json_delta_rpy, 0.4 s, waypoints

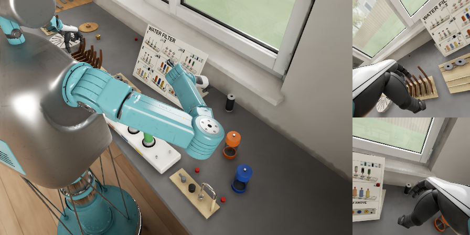R 464 -347 226, 31 29 -90, 69 -73 0, 64, tips 15 7 124, 24 86 125, 6 86 125. L 489 328 234, 0 0 -100, -100 0 0, 50, tips 15 -2 124, 15 -90 125, 6 -44 74. Base. Camera -314 -656 948, 61 31 -73, 46 -89 0

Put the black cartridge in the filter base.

{"right": {"position": {"x": 81.0, "y": -118.2, "z": -80.3}, "rotation": {"roll": 5.0, "pitch": -5.9, "yaw": -21.5}, "thumb": {"thumb_x": 0.4, "thumb_y": 0.3, "thumb_z": -0.1}, "index": {"index_x": 0.0, "index_y": 0.2, "index_z": 0.0}, "middle": {"middle_x": 0.0, "middle_y": 0.2, "middle_z": 0.0}}, "left": {"position": {"x": 0.3, "y": -0.2, "z": -0.1}, "grip": 0.51, "index": {"index_x": 0.0, "index_y": -0.2, "index_z": 0.0}, "middle": {"middle_x": 0.0, "middle_y": 0.0, "middle_z": 0.1}}}
